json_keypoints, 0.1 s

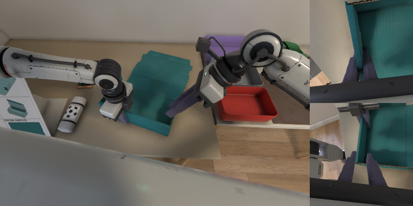R 360 5 158, -19 55 -82, 93 -17 -33, 27. L 355 183 21, -1 0 -100, 99 -16 -1, 9. Base. Head 12 58. Camera 138 14 543, 52 11 -85, 21 -98 0
{"right": {"points": [383.4, -60.2, 256.0, 338.6, 9.3, 165.9, 382.3, 1.4, 150.4]}, "left": {"points": [356.4, 182.5, 141.3, 369.4, 180.3, 21.1, 340.5, 185.1, 21.5]}, "base": [0.0, 0.0, 0.000], "head": [0.208, 1.012]}

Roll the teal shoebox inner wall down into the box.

{"right": {"points": [393.8, -94.4, 258.8, 348.4, -20.6, 172.1, 394.9, -28.2, 155.6]}, "left": {"points": [355.2, 182.9, 145.3, 369.3, 180.7, 25.4, 342.2, 185.1, 25.2]}, "base": [-0.1, 0.0, 0.000]}
